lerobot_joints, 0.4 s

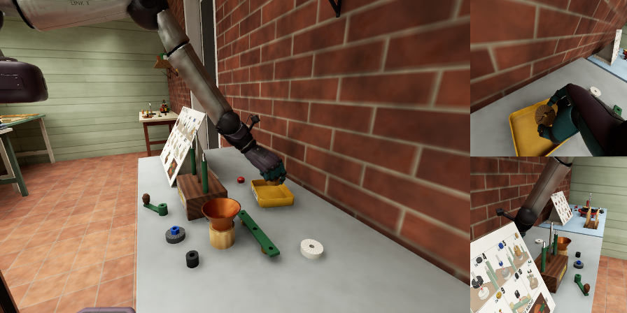R joints 24 85 -6 63 78 -17 -14, 641 -353 63, 37 4 -93, 10 -100 0, 25, tips 16 19 124, 15 74 125, 6 45 63, -10 43 56, -22 42 51. Torso joints 918. Base. Camera 103 -720 348, 67 68 -31, 71 -71 -2
{"j1.pos": 24.4, "j2.pos": 84.9, "j3.pos": -5.6, "j4.pos": 62.5, "j5.pos": 78.3, "j6.pos": -17.3, "j7.pos": -14.4, "grip.pos": 26, "thumb_x.pos": 15.6, "thumb_y.pos": 18.8, "thumb_z.pos": 123.9, "index_x.pos": 15.4, "index_y.pos": 73.6, "index_z.pos": 125.2, "middle_x.pos": 6.4, "middle_y.pos": 44.7, "middle_z.pos": 62.9, "ring_x.pos": -10.0, "ring_y.pos": 43.0, "ring_z.pos": 55.7, "little_x.pos": -21.9, "little_y.pos": 41.6, "little_z.pos": 51.1, "t1.pos": 918.2, "forward.pos": 0.0, "left.pos": 0.0, "turn_left.pos": 0.0}

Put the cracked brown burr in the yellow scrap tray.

{"j1.pos": 24.7, "j2.pos": 89.8, "j3.pos": -5.6, "j4.pos": 58.1, "j5.pos": 77.4, "j6.pos": -17.5, "j7.pos": -13.4, "grip.pos": 10, "thumb_x.pos": 17.5, "thumb_y.pos": 36.7, "thumb_z.pos": 120.2, "index_x.pos": 17.2, "index_y.pos": 56.5, "index_z.pos": 121.2, "middle_x.pos": 6.4, "middle_y.pos": 44.8, "middle_z.pos": 62.8, "ring_x.pos": -10.1, "ring_y.pos": 43.2, "ring_z.pos": 55.4, "little_x.pos": -21.1, "little_y.pos": 40.8, "little_z.pos": 51.4, "t1.pos": 918.3, "forward.pos": 0.0, "left.pos": 0.1, "turn_left.pos": 0.0}
